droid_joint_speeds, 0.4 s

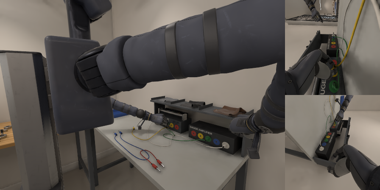R joints 112 63 -147 96 -149 -17 172, 602 -318 170, 79 0 -62, 0 100 0, 12, tips 14 28 124, 15 66 125, 7 43 74, -10 40 66, -22 39 60. L joints 37 47 -66 82 -10 13 12, 620 182 46, 81 -15 -57, -4 95 -31, 1, tips 16 -36 124, 16 -59 125, 6 -45 63, -10 -43 56, -22 -42 51. Torso joints 782. Base. Camera -24 -542 432, 51 85 -15, 85 -52 -2

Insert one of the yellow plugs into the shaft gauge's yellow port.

[0.00, 0.00, 0.00, 0.00, 0.00, 0.00, 0.00, 0.87, 0.000, 0.000, 0.000, 0.000, 0.000, 0.000, 0.000, 0.000, 0.000, 0.000, 0.000, 0.000, 0.000, 0.000, 0.000, 0.04, -0.02, -0.02, -0.05, 0.00, 0.02, 0.02, 1.00, 0.000, 0.000, 0.000, 0.000, 0.000, 0.000, 0.000, 0.000, 0.000, 0.000, 0.000, 0.000, 0.000, 0.000, 0.000, 0.000, 0.000, 0.000, 0.000]
